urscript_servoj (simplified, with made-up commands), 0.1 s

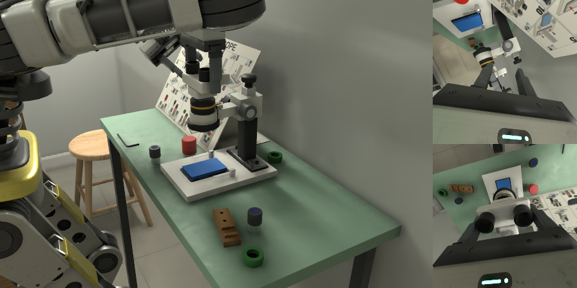R joints 104 36 -93 115 102 -90 -106, 372 -102 235, 0 0 -100, -9 100 0, 96. L joints 84 64 -98 131 -105 16 -34, 394 48 231, 35 -84 -41, 82 7 57, 50. Torso joints 406. Base. Camera 78 -847 484, 36 82 -44, 92 -40 -1
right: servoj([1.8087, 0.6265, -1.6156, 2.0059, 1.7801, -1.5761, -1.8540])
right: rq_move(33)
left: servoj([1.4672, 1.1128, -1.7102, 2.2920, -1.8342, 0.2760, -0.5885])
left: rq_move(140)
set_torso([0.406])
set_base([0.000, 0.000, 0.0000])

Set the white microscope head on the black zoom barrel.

right: servoj([1.7991, 0.6271, -1.6212, 2.0123, 1.7674, -1.5680, -1.8494])
right: rq_move(57)
left: servoj([1.4667, 1.1135, -1.7101, 2.2927, -1.8354, 0.2758, -0.5879])
set_base([0.000, 0.000, -0.0002])
